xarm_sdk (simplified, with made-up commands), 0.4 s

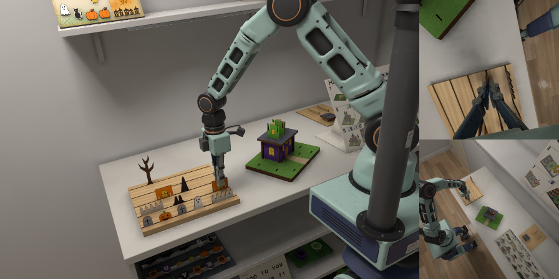R 405 276 60, 1 0 -100, -100 3 -1, 3. Base. Camera -417 626 650, 83 -33 -44, -41 -90 -10
arm.set_servo_cartesian([404.5, 275.8, 60.1, -179.7, 0.1, -91.7])
arm.set_gripper_position(20)
base.move(0.0, 0.0, 0.0)

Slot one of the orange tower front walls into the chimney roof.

arm.set_servo_cartesian([405.4, 276.2, 68.9, -179.7, 0.1, -91.7])
arm.set_gripper_position(0)
base.move(0.0, -0.2, 0.0)
